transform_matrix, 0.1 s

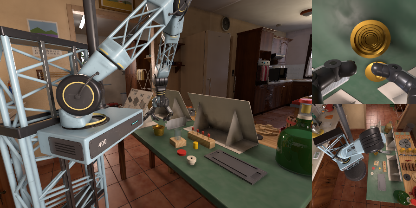R 162 525 889, -1 7 -100, -99 -15 0, 23, tips 0 -24 158, 30 122 159, 0 22 160, -30 125 156. Base. Camera 493 -394 1210, -36 91 -21, 93 36 -3
matrix: 0.147 -0.989 -0.012 0.162 -0.987 -0.148 0.067 0.525 -0.068 0.002 -0.998 0.889; gripper: 0.023; thumb: 0.000 -0.024 0.158; index: 0.030 0.122 0.159; middle: 0.000 0.022 0.160; ring: -0.030 0.125 0.156
base: 0.000 0.000 0.000

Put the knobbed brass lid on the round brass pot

matrix: 0.380 -0.924 -0.042 0.153 -0.919 -0.383 0.095 0.549 -0.104 0.002 -0.995 0.887; gripper: 0.024; thumb: 0.000 -0.025 0.158; index: 0.030 0.126 0.155; middle: 0.000 0.023 0.160; ring: -0.030 0.125 0.157
